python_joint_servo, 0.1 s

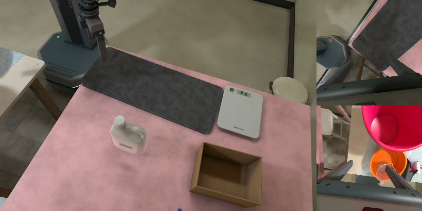R joints 102 -1 -89 58 100 -97 60, 673 74 235, 0 0 -100, 0 -100 0, 128. L joints -19 93 18 118 93 -89 -13, 408 530 110, 0 -2 -100, 67 74 -1, 128. Torso joints 617. Camera 963 944 795, -48 -11 -87, -32 95 6
right.servo_j([1.776, -0.020, -1.555, 1.009, 1.744, -1.694, 1.042])
right.gripper.move(0.128)
left.servo_j([-0.324, 1.614, 0.321, 2.065, 1.621, -1.546, -0.229])
left.gripper.move(0.128)
torso.move(0.617)

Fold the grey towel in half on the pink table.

right.servo_j([1.768, -0.019, -1.547, 1.013, 1.733, -1.696, 1.045])
left.servo_j([-0.247, 1.694, 0.118, 2.068, 1.631, -1.397, -0.397])
torso.move(0.620)
